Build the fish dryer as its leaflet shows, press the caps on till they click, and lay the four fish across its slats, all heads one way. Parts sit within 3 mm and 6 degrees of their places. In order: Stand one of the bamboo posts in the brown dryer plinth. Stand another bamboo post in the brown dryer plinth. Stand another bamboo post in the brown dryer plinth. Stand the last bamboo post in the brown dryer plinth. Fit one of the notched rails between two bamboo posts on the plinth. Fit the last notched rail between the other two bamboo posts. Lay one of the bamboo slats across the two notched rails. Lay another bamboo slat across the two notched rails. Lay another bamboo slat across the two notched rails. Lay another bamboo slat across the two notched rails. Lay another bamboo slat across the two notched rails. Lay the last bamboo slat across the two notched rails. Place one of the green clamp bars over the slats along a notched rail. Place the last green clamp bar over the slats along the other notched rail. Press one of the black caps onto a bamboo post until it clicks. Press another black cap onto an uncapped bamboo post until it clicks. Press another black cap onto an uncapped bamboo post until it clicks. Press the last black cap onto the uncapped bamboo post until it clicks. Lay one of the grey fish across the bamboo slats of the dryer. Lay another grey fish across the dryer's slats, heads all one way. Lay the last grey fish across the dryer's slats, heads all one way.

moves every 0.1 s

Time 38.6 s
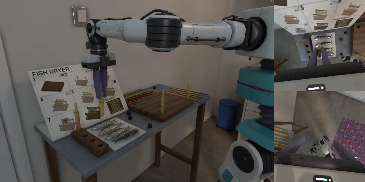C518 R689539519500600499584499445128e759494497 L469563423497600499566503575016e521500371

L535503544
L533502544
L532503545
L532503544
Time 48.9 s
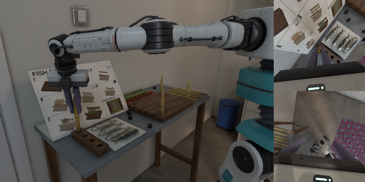C518 R689540519500600499584499445128e759494497 L442573411497596527600502507016e517503376

L513462516500501500500
L521475524500507499500
L527491530500514499500
L531502537500517499500
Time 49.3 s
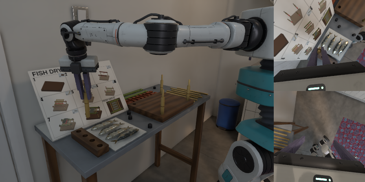C518 R689540519500600499584499445128e759494497 L451564423500596527600502493016e519503373

L534506542500516499500
L536505544501515500500
L536504543501515500500
L535503543500515499500
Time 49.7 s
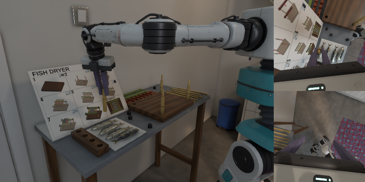C518 R690540519500600499584499445128e759494497 L464566440505596526596502473016e519502374

L534503543500515499500
L533503542501515499500
L533503541501515500500
L533503542500515500500
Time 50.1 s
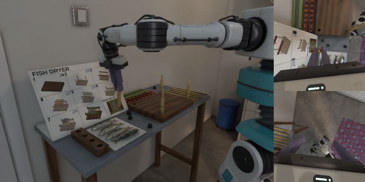C518 R689540519500600499584499445128e759494497 L480567462512596524586502449016e515502382

L533503542500514500500
L535503542500514499500
L534504540501514499500
L527506532501512500500
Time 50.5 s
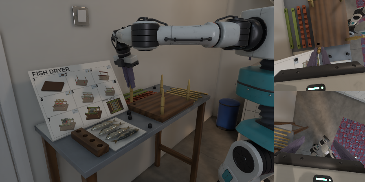C518 R690540519500600499584499445128e759494497 L495569481518596520573501432016e511502396

L517509523500508500500
L507507512500504500500
L501505504
L499503500
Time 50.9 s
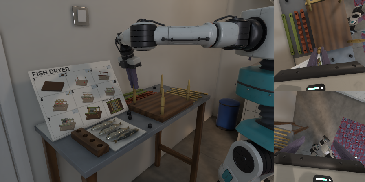C518 R689540519500600499584499445128e759494497 L497572486519596519569501428016e510503401

L499503499
L499502500
hold
hold
hold
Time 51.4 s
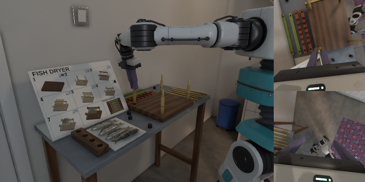C518 R689540519500600499584499445128e759494497 L497573486519596519569501428016e510503402

L498503500
L497507500
L499509500
L500508500501500500500
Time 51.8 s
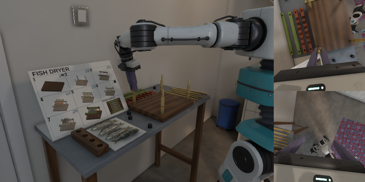C518 R689540519500600499584499445128e759494497 L497576486519596520569501428016e510503402

L500505499
L500502499500500500500
L500500500
hold
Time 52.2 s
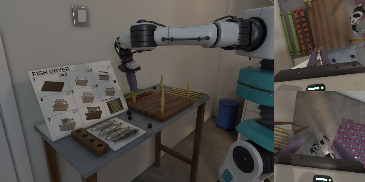C518 R690540519500600499584499445128e759494497 L497577486519596520569501428016e510503402

L500501500
L499507500
L499513500500500500516
L499510500
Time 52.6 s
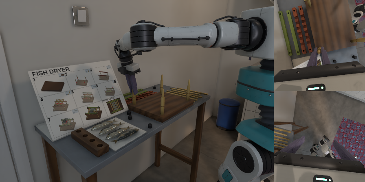C518 R689540519500600499584499445128e759494497 L496580486519596520569501428020e510504402

hold
hold
hold
hold
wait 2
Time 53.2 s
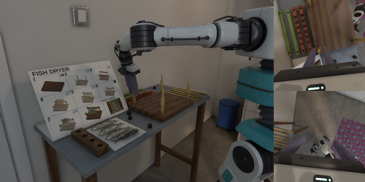C518 R689540519500600499584499445128e759494497 L496580486519596520569501428032e510504402

L500487500
L500473500
L500460500
L500455501
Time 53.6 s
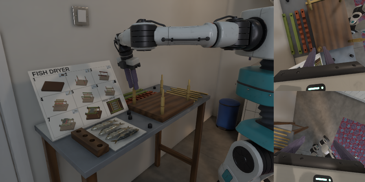C518 R689540519500600499584499445128e759494497 L496570486519596520569502428032e510503401

L502463510498499501500
Re499500500 L506479521496499503500e498493526
L510505529495499504500
L511526532495498505500
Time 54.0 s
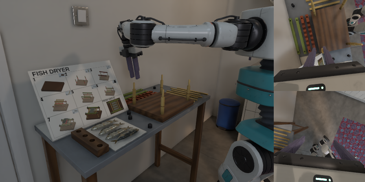C518 R690540519500600499584499445128e759494497 L498561494515598516570501429032e509501411

L511537532495497505500
L510537532496497505500
L510537533496498505500
L510537534496498506500
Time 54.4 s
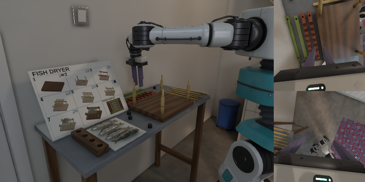C518 R689540519500600499584499445128e759494497 L503577508508599509573500431032e511504429

L511536534496498506500
L511534531496498505500e518509545
L508530521497498503500
L504524511499499502500
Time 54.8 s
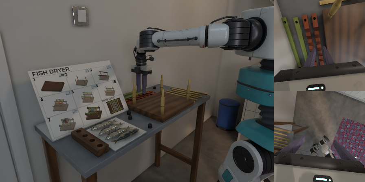C518 R690540519500600499584499445128e759494497 L507591521501600502575501433032e518508447

L501515502
L500505500
hold
hold
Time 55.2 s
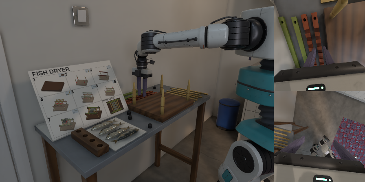C518 R689540519500600499584499445128e759494497 L508595521500600502575501434032e519510448

L500506500
L501513500
L501516500
L501514500501500500500
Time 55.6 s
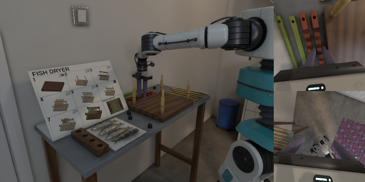C518 R689540519500600499584499445128e759494497 L508600521500600502575501434032e519512449

L501508500
L500503500
hold
L500500500500500500468
hold
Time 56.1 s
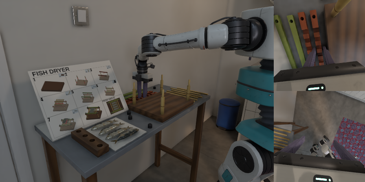C518 R689540519500600499584499445128e759494497 L508602521500600503575502434032e519513449

hold
hold
hold
hold
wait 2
